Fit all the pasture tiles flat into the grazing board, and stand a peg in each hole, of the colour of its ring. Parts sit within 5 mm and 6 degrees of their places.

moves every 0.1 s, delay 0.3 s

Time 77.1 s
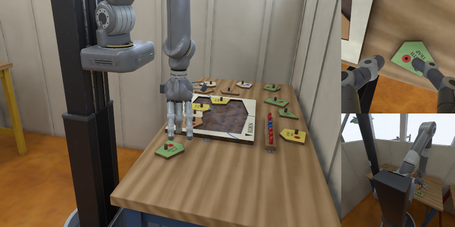C524 R506613477500600498505498400047t500464676i530624657m500534678r470625657e495444491

R495502488
hold
hold
hold
hold
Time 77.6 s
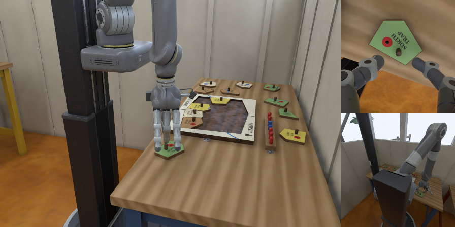C524 R497615465501600499506498400047t500464676i530624657m500535678r470625657e487446478

hold
hold
R500500501
hold
hold
hold
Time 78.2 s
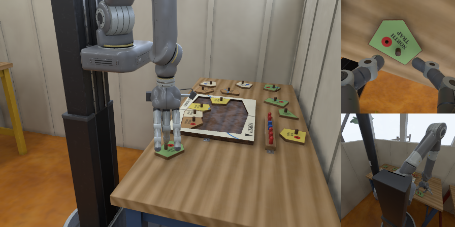C524 R498615465501600498506498400047t500464676i530624657m500535678r470625657e487446478

R500504500500499500500
R500508500t500501500m500499500
R500511499t500505499i500499501m500494499r500499501
R500512498t500504500i500501500m500496500r500501500
R500511499t500502500m500499500
R500510500t500504499i500498501m500495499r500498502
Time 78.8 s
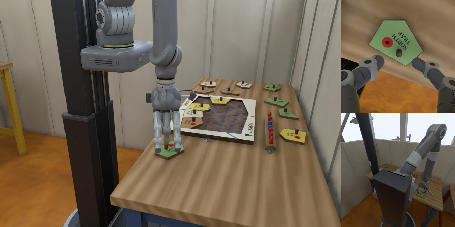C524 R497617465501600498507498400047t500464676i530624657m500535678r470625657e488448477

R500509500t500504500i500499500m500497500r500499501
R500507500t500505500m500495500
R500505501t500504500m500496500
R500504501t500501500m500499500
R500503500t500504499i500504496m500495499r500499500
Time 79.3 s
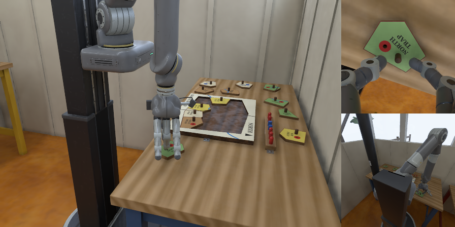C524 R498623465501600498507498400036t500469676i530621661m500528678r470623658e492453472

R500502500t500503500i500505495m500498500r500500499
R500501500t500504499i500505496m500495499r500499500
Rt500501501i500506495m500500501r500502499
Rt500503499i500504496m500495499r500500501
Rt500500501i500504497m500501501r500501500
